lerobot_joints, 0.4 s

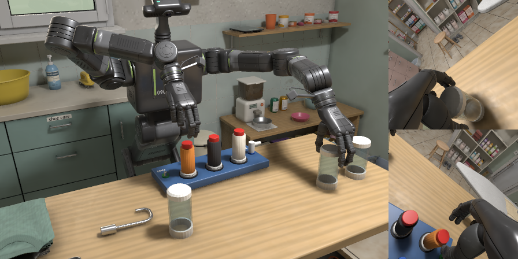R joints 136 32 -119 108 -96 63 -104, 517 -110 176, 0 0 -100, 100 0 0, 50, tips 15 14 124, 24 79 126, 6 80 125, -10 40 66, -21 39 59. L joints 102 30 -94 55 78 -59 29, 718 245 99, 0 0 -100, -100 0 0, 80, tips 15 1 124, 24 -95 126, 7 -94 126, -10 -40 66, -22 -40 59. Torso joints 235. Camera 1400 -473 576, -85 37 -39, 41 91 -3
{"right_j1.pos": 136.3, "right_j2.pos": 32.1, "right_j3.pos": -119.0, "right_j4.pos": 107.9, "right_j5.pos": -95.6, "right_j6.pos": 63.4, "right_j7.pos": -103.8, "right_grip.pos": 52, "right_thumb_x.pos": 15.0, "right_thumb_y.pos": 14.4, "right_thumb_z.pos": 124.4, "right_index_x.pos": 23.7, "right_index_y.pos": 79.4, "right_index_z.pos": 125.6, "right_middle_x.pos": 6.4, "right_middle_y.pos": 79.7, "right_middle_z.pos": 125.0, "right_ring_x.pos": -9.9, "right_ring_y.pos": 40.1, "right_ring_z.pos": 66.0, "right_little_x.pos": -21.2, "right_little_y.pos": 39.1, "right_little_z.pos": 59.5, "left_j1.pos": 101.8, "left_j2.pos": 30.0, "left_j3.pos": -94.2, "left_j4.pos": 55.1, "left_j5.pos": 78.0, "left_j6.pos": -59.2, "left_j7.pos": 29.2, "left_grip.pos": 83, "left_thumb_x.pos": 14.5, "left_thumb_y.pos": 0.6, "left_thumb_z.pos": 124.1, "left_index_x.pos": 23.6, "left_index_y.pos": -94.9, "left_index_z.pos": 125.8, "left_middle_x.pos": 6.6, "left_middle_y.pos": -94.2, "left_middle_z.pos": 125.7, "left_ring_x.pos": -10.2, "left_ring_y.pos": -40.1, "left_ring_z.pos": 65.9, "left_little_x.pos": -21.8, "left_little_y.pos": -39.6, "left_little_z.pos": 59.2, "t1.pos": 235.2}

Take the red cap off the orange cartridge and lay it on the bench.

{"right_j1.pos": 136.3, "right_j2.pos": 32.1, "right_j3.pos": -119.0, "right_j4.pos": 107.9, "right_j5.pos": -95.6, "right_j6.pos": 63.4, "right_j7.pos": -103.8, "right_grip.pos": 52, "right_thumb_x.pos": 15.0, "right_thumb_y.pos": 14.4, "right_thumb_z.pos": 124.4, "right_index_x.pos": 23.6, "right_index_y.pos": 78.9, "right_index_z.pos": 125.6, "right_middle_x.pos": 6.4, "right_middle_y.pos": 79.8, "right_middle_z.pos": 125.0, "right_ring_x.pos": -9.9, "right_ring_y.pos": 40.0, "right_ring_z.pos": 66.7, "right_little_x.pos": -20.9, "right_little_y.pos": 38.3, "right_little_z.pos": 59.5, "left_j1.pos": 101.8, "left_j2.pos": 29.8, "left_j3.pos": -94.2, "left_j4.pos": 55.0, "left_j5.pos": 78.0, "left_j6.pos": -59.3, "left_j7.pos": 29.3, "left_grip.pos": 83, "left_thumb_x.pos": 14.5, "left_thumb_y.pos": 0.3, "left_thumb_z.pos": 124.2, "left_index_x.pos": 23.6, "left_index_y.pos": -94.7, "left_index_z.pos": 125.8, "left_middle_x.pos": 6.7, "left_middle_y.pos": -94.4, "left_middle_z.pos": 125.7, "left_ring_x.pos": -10.2, "left_ring_y.pos": -39.9, "left_ring_z.pos": 65.9, "left_little_x.pos": -20.8, "left_little_y.pos": -38.6, "left_little_z.pos": 59.2, "t1.pos": 235.2}
